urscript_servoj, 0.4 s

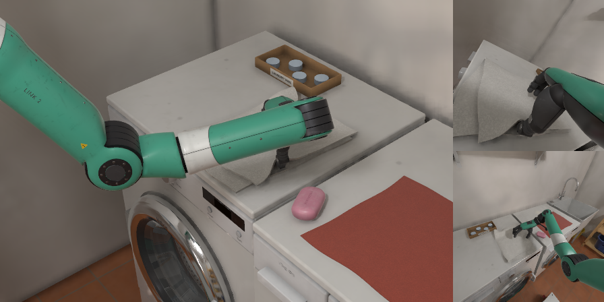R joints 27 27 72 54 -94 -82, 679 -91 42, 14 26 -96, 45 84 29, 86, tips 21 7 154, 30 113 155, 6 114 154. Camera -152 -1028 962, 48 64 -60, 79 -62 -4
servoj([0.4672, 0.4704, 1.2525, 0.9465, -1.6432, -1.4362])
rq_move(71)
set_thumb([0.021, 0.007, 0.154])
set_index([0.030, 0.113, 0.155])
set_middle([0.006, 0.114, 0.154])

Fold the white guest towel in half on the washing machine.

servoj([0.5439, 0.4636, 1.1514, 1.1709, -1.6393, -1.5531])
rq_move(106)
set_thumb([0.021, 0.013, 0.153])
set_index([0.030, 0.103, 0.154])
set_middle([0.006, 0.100, 0.154])
